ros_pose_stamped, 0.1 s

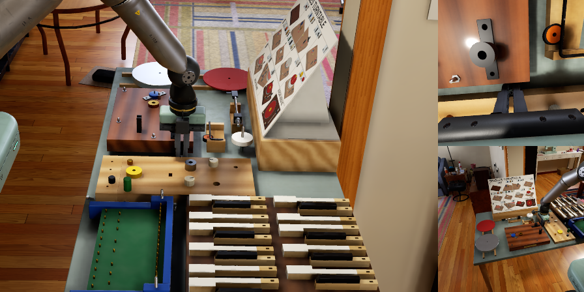R 541 168 790, 0 0 -100, 100 0 0, 7. Base. Camera 544 -1274 1673, 5 86 -51, 100 -3 5
pose: {position: {x: 0.5406, y: 0.1683, z: 0.7900}, orientation: {x: -0.706, y: -0.708, z: 0.001, w: 0.001}}
gripper: {position: 0.0070}
base: {forward: 0.0000, left: 0.0000, turn_left: 0.000}

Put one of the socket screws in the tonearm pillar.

pose: {position: {x: 0.5406, y: 0.1697, z: 0.8190}, orientation: {x: -0.706, y: -0.708, z: 0.001, w: 0.001}}
gripper: {position: 0.0005}
